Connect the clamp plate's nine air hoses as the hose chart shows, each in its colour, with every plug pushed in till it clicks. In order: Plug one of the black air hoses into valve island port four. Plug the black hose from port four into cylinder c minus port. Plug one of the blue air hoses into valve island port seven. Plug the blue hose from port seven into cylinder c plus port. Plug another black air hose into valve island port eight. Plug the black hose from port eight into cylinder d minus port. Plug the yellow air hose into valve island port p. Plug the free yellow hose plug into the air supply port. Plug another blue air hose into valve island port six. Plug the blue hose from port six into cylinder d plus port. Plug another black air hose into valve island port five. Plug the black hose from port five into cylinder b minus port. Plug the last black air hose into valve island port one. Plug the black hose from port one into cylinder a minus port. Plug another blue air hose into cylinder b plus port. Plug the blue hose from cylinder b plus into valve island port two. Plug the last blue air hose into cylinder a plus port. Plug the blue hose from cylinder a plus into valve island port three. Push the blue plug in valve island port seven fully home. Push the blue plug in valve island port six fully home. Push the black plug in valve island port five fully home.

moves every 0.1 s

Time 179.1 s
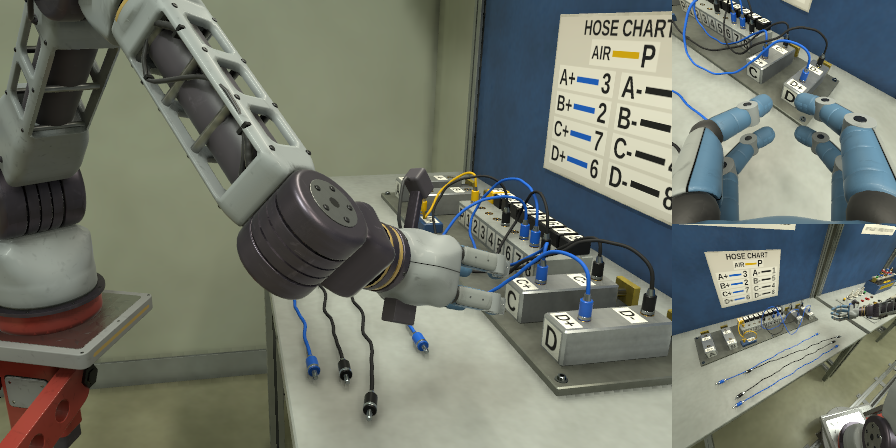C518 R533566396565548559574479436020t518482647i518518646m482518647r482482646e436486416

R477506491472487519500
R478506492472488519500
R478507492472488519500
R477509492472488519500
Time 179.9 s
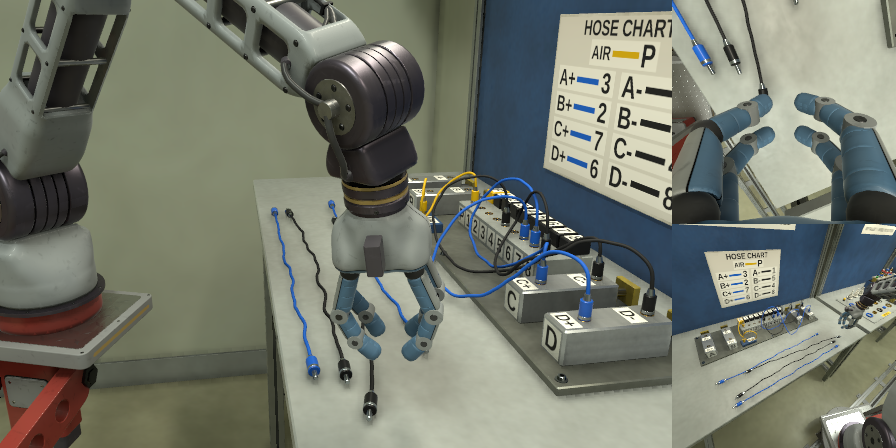C518 R511577387510599511598493481020t518482647i518518646m482518647r482482646e435476431

R485522495487493510500
R492515497494496506500
hold
hold
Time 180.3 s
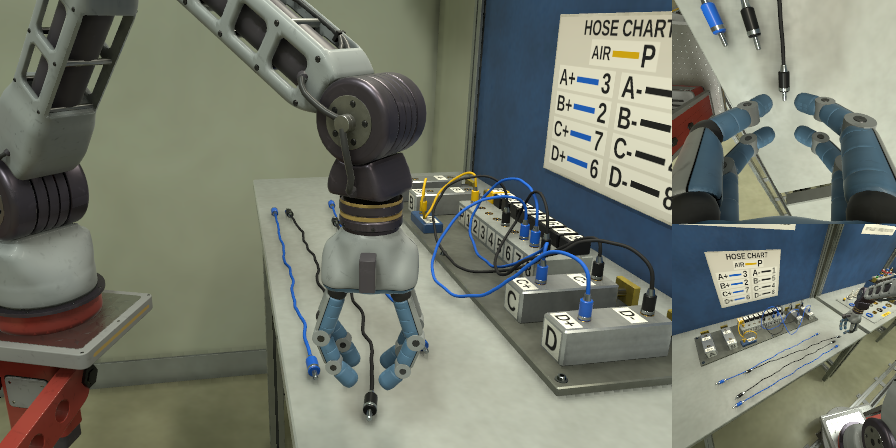C518 R506583385500600500599500489020t518482647i518518646m482518647r482482646e437477433

hold
hold
hold
R502508510
R503516520
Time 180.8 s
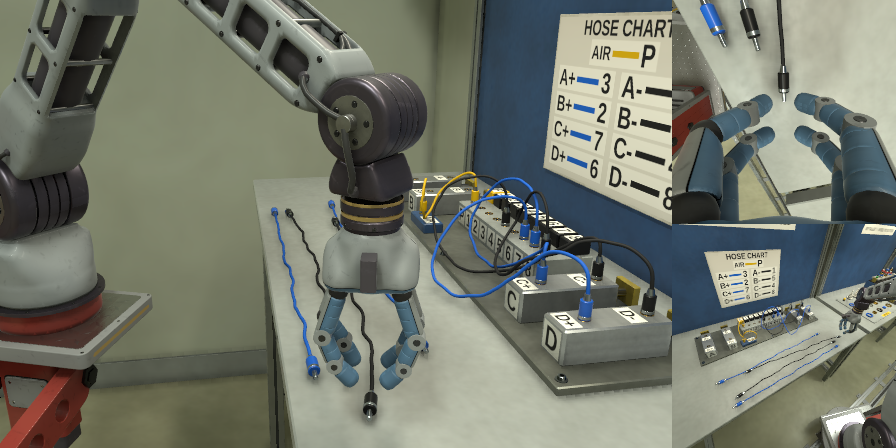C518 R507584387500600500599500489020t518482647i518518646m482518647r482482646e438477433

R503522524501500500500
R502524521
R502526514501500500500
R501523505
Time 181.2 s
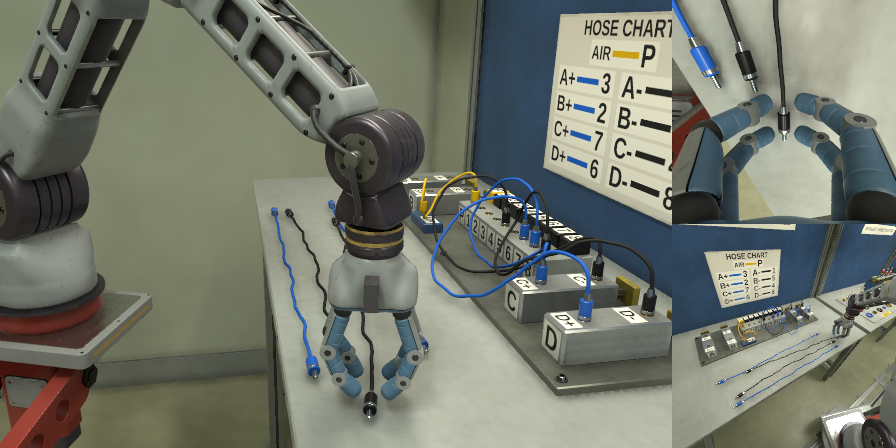C518 R508594395500600501599500489020t518482647i518518646m482518647r482482646e441478435

R500514501
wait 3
R500501500
Rt500502500i500498500m500498500r500501500
Rt500505500i500495500m500495500r500504500
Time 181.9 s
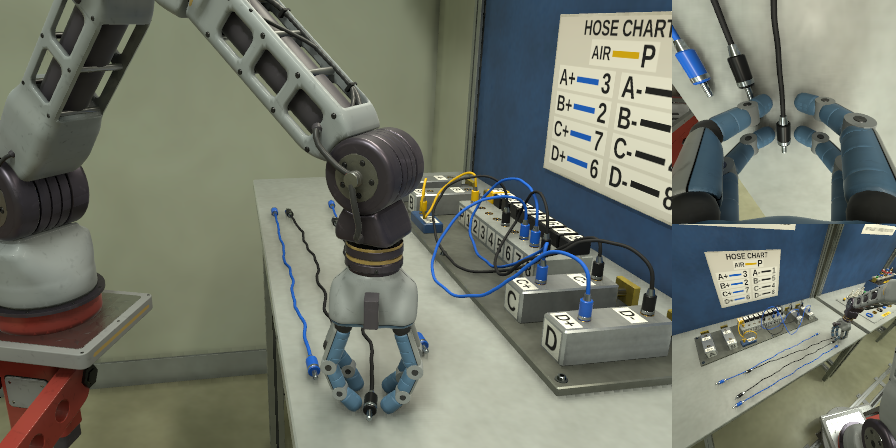C518 R508597396500600501599500489019t518482646i518518646m482518646r482482646e442479434

hold
Rt500505500i500495500m500495500r500504500
Rt500505500i500495500m500495500r500504500
Rt500505500i500495500m500501500r500499500
